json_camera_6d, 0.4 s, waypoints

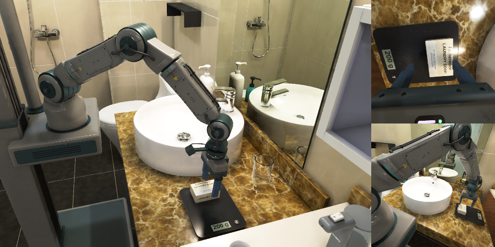R 83 207 943, -10 88 47, -30 -48 83, 82. Camera 730, 1 -87 -50
{"arm": {"position": [0.083, 0.207, 0.943], "rotation": [-0.950, 0.057, -0.308, -0.297, -0.476, 0.828], "gripper": 0.082}}

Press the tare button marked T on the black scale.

{"arm": {"position": [0.143, 0.243, 0.882], "rotation": [-0.952, 0.219, -0.215, -0.296, -0.475, 0.829], "gripper": 0.046}}
